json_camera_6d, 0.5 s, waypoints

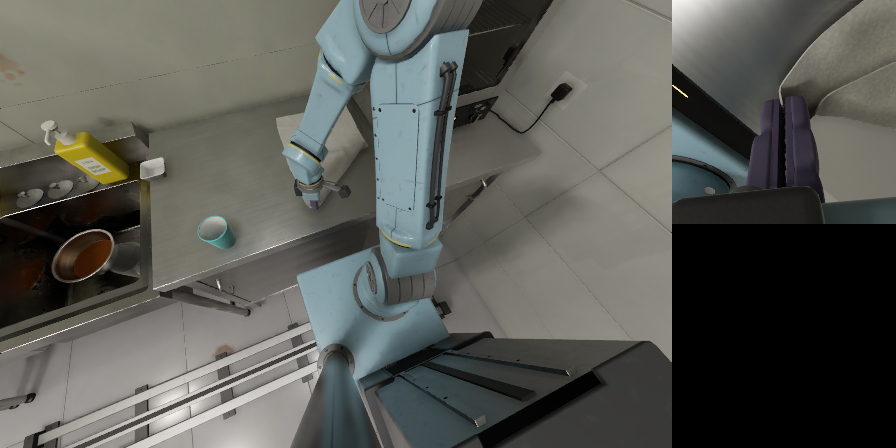R -63 -55 660, 2 53 85, 3 -85 53, 2. Camera 607, 0 -45 -90
{"arm": {"position": [-0.063, -0.055, 0.660], "rotation": [-0.999, -0.014, 0.034, 0.030, -0.846, 0.533], "gripper": 0.002}}

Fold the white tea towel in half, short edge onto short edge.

{"arm": {"position": [-0.061, -0.032, 0.669], "rotation": [-0.999, -0.014, 0.033, 0.030, -0.846, 0.532], "gripper": 0.016}}
